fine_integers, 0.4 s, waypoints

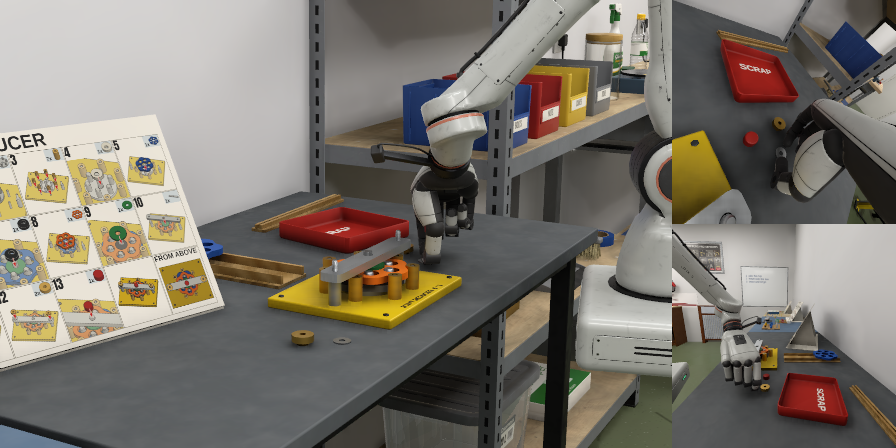R 436 -80 -1, 0 0 -100, 24 -97 0, 10, tips 24 44 155, 25 88 156, 9 62 96, -14 57 85, -31 59 76. Base. Camera 159 1693 501, 23 -94 -24, -97 -24 0
43610,-8007,-91,-31181,-3820,-13,968,2415,4405,15497,2507,8795,15629,922,6209,9588,-1435,5730,8462,-3144,5881,7631,0,0,0

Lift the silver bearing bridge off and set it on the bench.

44243,-5431,4854,-30889,-5790,-51,2322,2415,3505,15497,2407,9795,15629,923,6138,10518,-1439,5746,9017,-3021,5498,8296,-5,9,2
